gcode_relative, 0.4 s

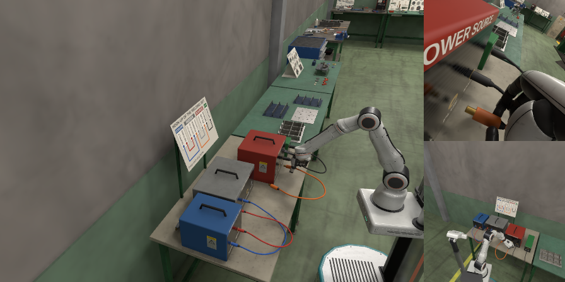R 545 -317 62, 17 -8 -98, -32 -95 2, 6, tips 25 46 154, 26 84 155, 9 64 89, -14 61 79, -31 59 72. Base. Camera 793 1402 1318, 15 -84 -52, -99 -16 -3

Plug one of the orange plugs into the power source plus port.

G91 G1 X12.1 Y-7.5 Z-1.3 A0.1 B0.4 C0.4 S0.0
